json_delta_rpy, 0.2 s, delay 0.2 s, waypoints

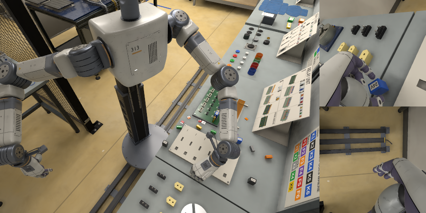R 62 -582 102, -66 24 -71, 67 -24 -71, 96, tips 15 -12 123, 21 106 124, 4 106 125, -13 107 122, -28 104 102. L 552 -24 43, 0 0 -100, 24 97 0, 21, tips 15 -22 124, 15 -72 125, 6 -43 74, -10 -40 66, -21 -39 59. Base. Camera 672 -330 910, -51 37 -78, 61 79 -2

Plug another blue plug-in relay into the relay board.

{"right": {"position": {"x": -0.1, "y": -0.2, "z": -0.2}, "thumb": {"thumb_x": 0.0, "thumb_y": 0.1, "thumb_z": 0.0}}, "left": {"position": {"x": 0.2, "y": -1.0, "z": -9.3}, "rotation": {"roll": 0.0, "pitch": -0.1, "yaw": 0.0}, "thumb": {"thumb_x": 0.2, "thumb_y": 0.1, "thumb_z": 0.0}, "index": {"index_x": -0.1, "index_y": -0.1, "index_z": 0.0}, "middle": {"middle_x": 0.3, "middle_y": -0.6, "middle_z": 0.4}, "ring": {"ring_x": 0.0, "ring_y": -0.1, "ring_z": -0.2}, "little": {"little_x": 0.5, "little_y": -0.1, "little_z": -0.6}}, "base": {"forward": -0.1, "left": 0.3, "turn_left": 0.0}}
